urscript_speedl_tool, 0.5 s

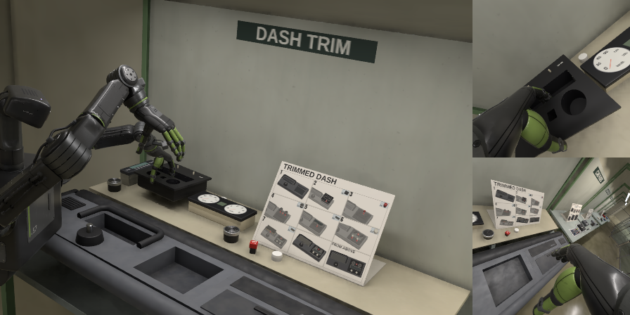R -173 503 1436, 0 100 0, 99 0 -13, 96, tips 15 -12 123, 21 106 124, 4 106 125, -13 107 122, -28 104 102. L -231 807 2006, -4 100 -5, -63 -7 -77, 81, tips 15 2 125, 24 -95 125, 6 -95 125, -10 -41 57, -22 -41 51. Base. Camera 887, 3 33 94, 100 -8 0

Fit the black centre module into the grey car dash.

speedl(in_tool([0.001, 0.000, 0.000, 0.00, 0.00, 0.00]), a=5) # right
rq_move(0) # right
set_thumb([0.000, 0.000, 0.000]) # right
set_index([0.000, 0.000, 0.000]) # right
set_middle([0.000, 0.000, 0.000]) # right
set_ring([0.000, 0.000, 0.000]) # right
set_little([0.000, 0.000, 0.000]) # right
speedl(in_tool([0.090, 0.056, -0.073, 0.00, -0.05, 0.63]), a=5) # left
rq_move(78) # left
set_thumb([0.000, 0.000, 0.000]) # left
set_index([0.000, 0.000, 0.000]) # left
set_middle([0.000, 0.000, 0.000]) # left
set_ring([-0.001, -0.002, -0.001]) # left
set_little([-0.001, -0.003, -0.001]) # left
set_base([0.000, 0.000, 0.000])
